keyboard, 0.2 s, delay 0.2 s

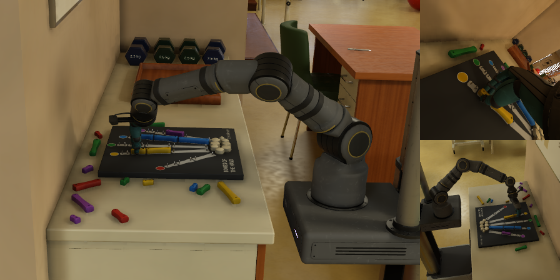R -170 628 1583, -1 100 7, -19 -7 98, 9, tips 13 28 104, 17 49 105, 4 50 105. Base. Camera 658, 1 35 94, 100 -4 0

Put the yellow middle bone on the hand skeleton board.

> r3 s1 z6 thumb 0 -3 0 index 0 1 0 middle 0 2 0
